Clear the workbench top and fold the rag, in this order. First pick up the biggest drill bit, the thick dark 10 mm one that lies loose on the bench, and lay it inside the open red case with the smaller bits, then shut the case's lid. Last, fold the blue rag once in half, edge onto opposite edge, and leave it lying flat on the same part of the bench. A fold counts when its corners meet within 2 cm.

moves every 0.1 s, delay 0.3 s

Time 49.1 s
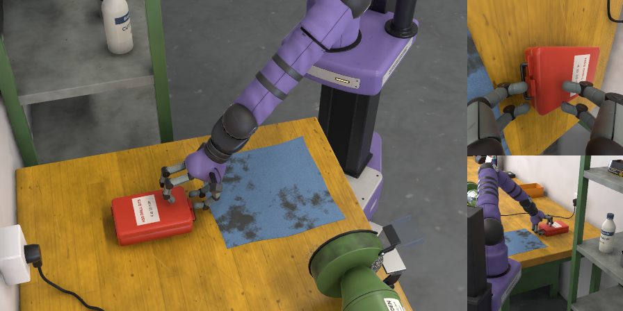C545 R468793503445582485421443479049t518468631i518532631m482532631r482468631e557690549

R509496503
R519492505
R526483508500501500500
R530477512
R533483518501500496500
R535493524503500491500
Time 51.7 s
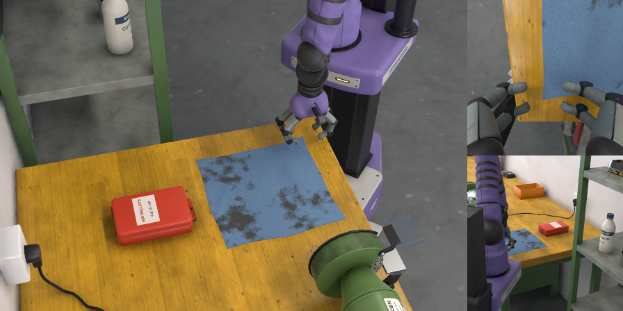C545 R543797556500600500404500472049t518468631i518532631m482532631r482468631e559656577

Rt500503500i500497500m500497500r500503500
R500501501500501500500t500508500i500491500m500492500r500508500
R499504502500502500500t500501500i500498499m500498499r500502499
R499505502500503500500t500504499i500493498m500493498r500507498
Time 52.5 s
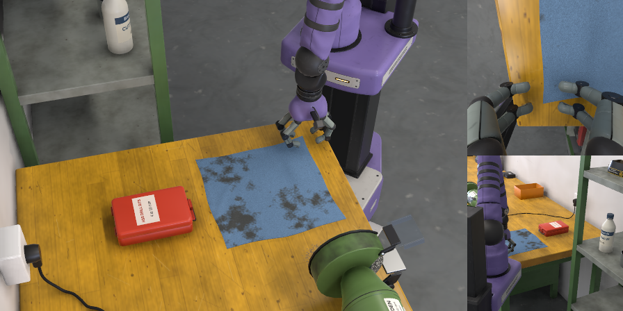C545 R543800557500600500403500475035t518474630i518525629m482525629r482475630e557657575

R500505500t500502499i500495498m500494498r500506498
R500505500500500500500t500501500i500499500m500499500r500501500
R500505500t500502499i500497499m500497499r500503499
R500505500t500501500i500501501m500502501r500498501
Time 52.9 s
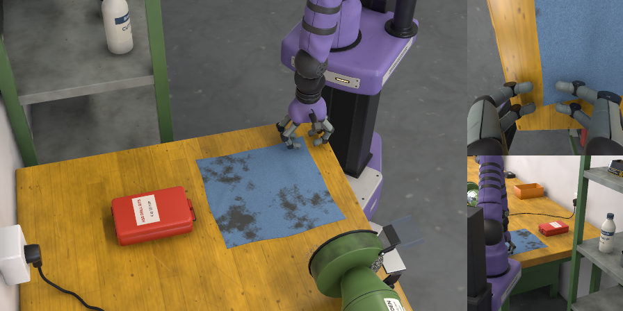C545 R543802557500600500402500478029t518476630i518521630m482521629r482479630e554658574

R500504500
R500499500i500502502
Rt500500501m500503502
Ri500502501
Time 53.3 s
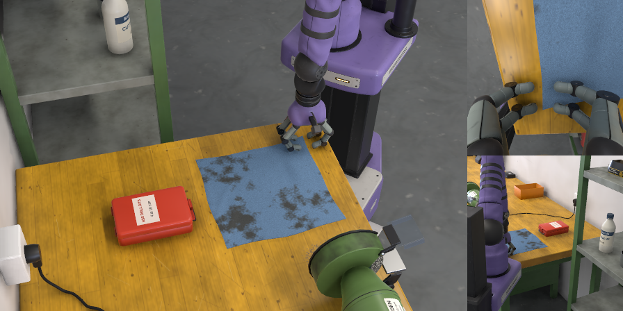C545 R542803557500600500402500478027t518478630i518521629m482520629r482479630e553660573

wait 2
Rm500502502
R500501500t500504500i500498501m500499501r500503500
Rt500506500i500495500m500496501r500505500
Rm500496501
Rt500503500i500495500m500496500r500505500
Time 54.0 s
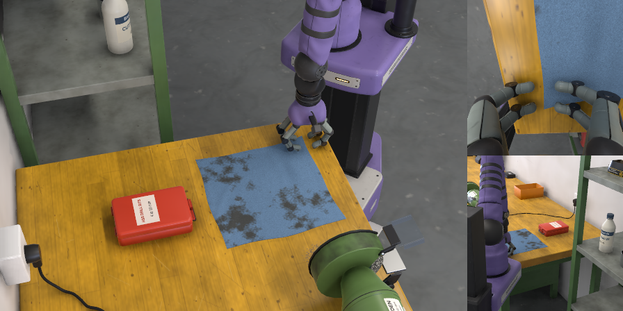C545 R542803557500600500402500478027t518478631i518521630m482521630r482479630e554659573

Rt500502500i500495500m500496500r500505500
Rt500502500m500496501r500505500
Rt500503500i500496501m500496501r500505500
Rt500503500i500496501m500496501r500505500
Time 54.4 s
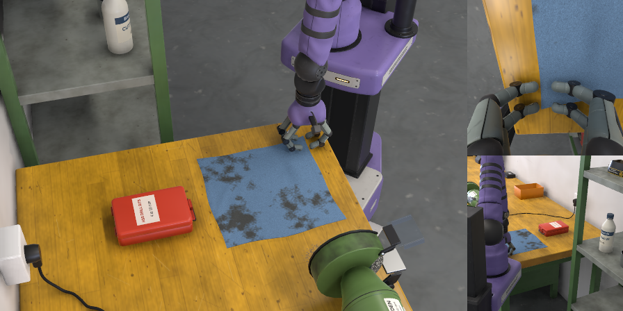C545 R542803557500600500402500478015t518484631i518515630m482516630r482485630e554660573

Rt500504500i500495500m500496500r500505500
Rt500504500i500495500m500496500r500505500
Rt500504500i500495500m500496501r500505500
Rt500504500i500496500m500496501r500505500
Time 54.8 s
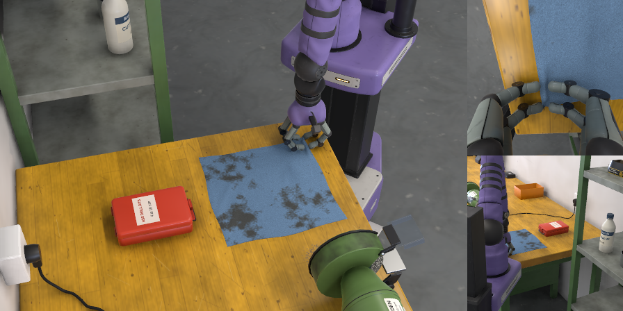C545 R542803557500600500402500478008t518487631i518511630m482511630r482490631e553659573

Rt500504500i500495500m500496500r500505500
Rt500505500i500495500m500495500r500506500
Rt500500499i500499500m500495500r500506499
Rm500497500r500501499
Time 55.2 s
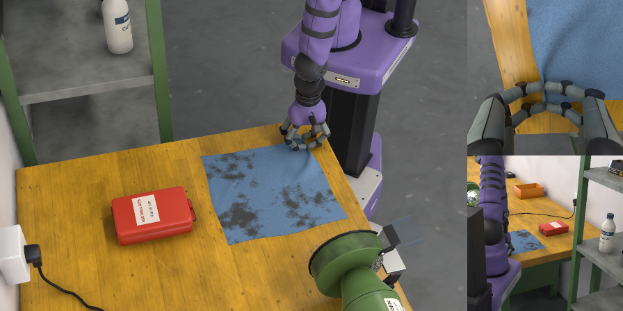C545 R542803557500600500402500478001t518491631i518508631m482508631r482494631e554659573

R500501501t500505496i500492495m500493496r500507495
Rt500510494i500487492m500488492r500513491
Rt500513492i500483489m500484489r500517488
hold
Rt500511493
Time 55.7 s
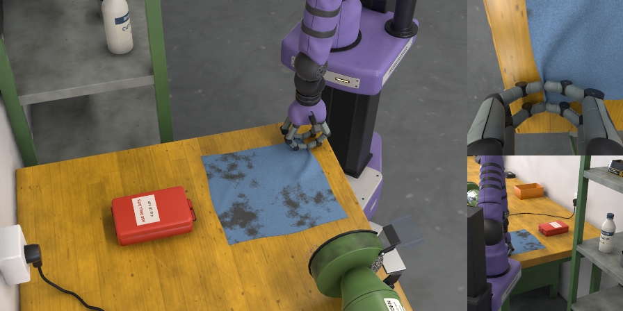C545 R542803557500600500402500478000t518492631i518507631m482507631r482494631e554659573

Rm500485490
hold
R500499500
R497492499500500499500
R492484498
R485477497501500498500
R480473496501499496500
R474473494501499495500
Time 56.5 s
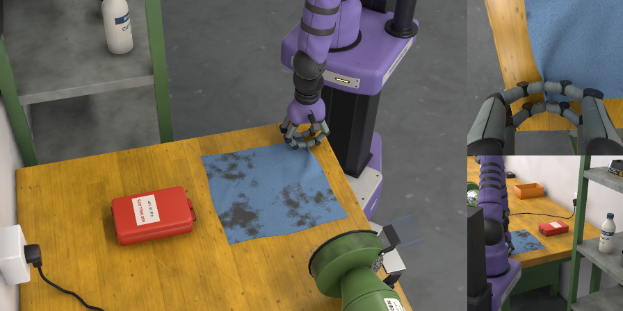C545 R541800557501600500402501478000t518493631i518506630m482507631r482495631e555657576

R468477494502499494500
R464484493502499493500
R462490493502499493500
R462496493502499494500
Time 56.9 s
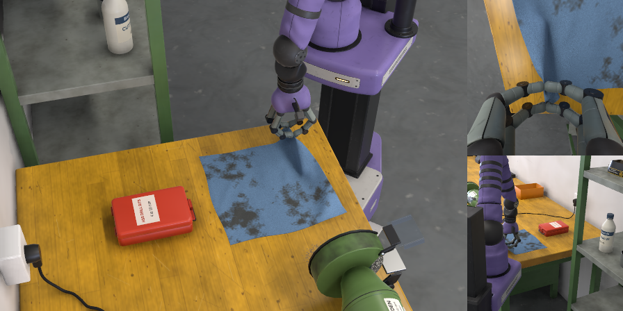C545 R530788554508600502403508477000t518493631i518506630m482507631r482495631e553653582

R462501492502499494500
R461505492501500494500
R461508492501500496500
R463512492501499497500
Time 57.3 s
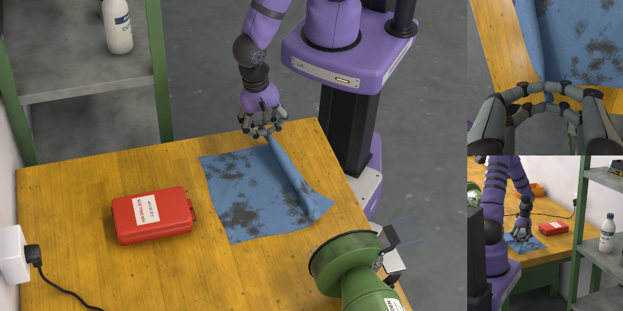C545 R513786551518598505405519476000t518493631i518506630m482507631r482495631e541658579

R466514493
R470514494500500498500
R477511495
R487507497
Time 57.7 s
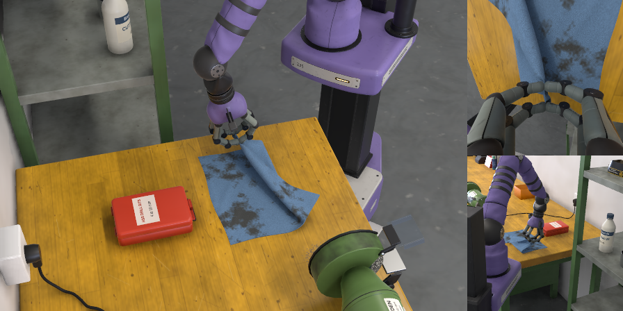C545 R495792547524597507406525475000t518493631i518506630m482507631r482495631e529668573

R496502500500500500500
hold
hold
hold
